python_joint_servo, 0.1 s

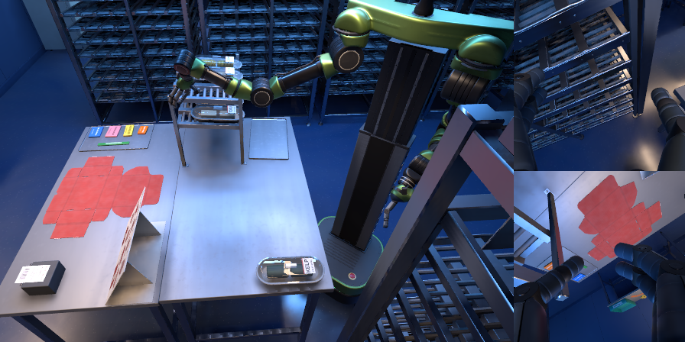R joints 53 57 63 -33 -110 -68, 478 -833 505, 33 -34 -88, 94 20 27, 34, tips 0 -26 145, 12 24 147, -12 25 146. L joints -6 -43 140 11 -45 81, 381 246 324, 73 46 -51, 32 -88 -34, 116, tips 0 68 146, 12 -66 147, -12 -66 147. Torso joints 833. Base. Camera 1288 217 1289, -58 -42 -69, -59 81 0
right.servo_j([0.929, 0.997, 1.101, -0.579, -1.922, -1.190])
right.gripper.move(0.034)
right.move_thumb(0.000, -0.026, 0.145)
right.move_index(0.012, 0.024, 0.147)
right.move_middle(-0.012, 0.025, 0.146)
left.servo_j([-0.108, -0.756, 2.450, 0.189, -0.790, 1.413])
left.gripper.move(0.116)
left.move_thumb(0.000, 0.068, 0.146)
left.move_index(0.012, -0.066, 0.147)
left.move_middle(-0.012, -0.066, 0.147)
torso.move(0.833)
base.move(0.000, 0.000, 0.000)

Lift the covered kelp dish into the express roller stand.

right.servo_j([0.814, 1.015, 0.964, -0.506, -1.953, -0.827])
right.move_index(0.012, 0.025, 0.146)
left.servo_j([-0.109, -0.758, 2.451, 0.190, -0.790, 1.413])
left.move_thumb(0.000, 0.067, 0.146)
left.move_index(0.012, -0.066, 0.146)
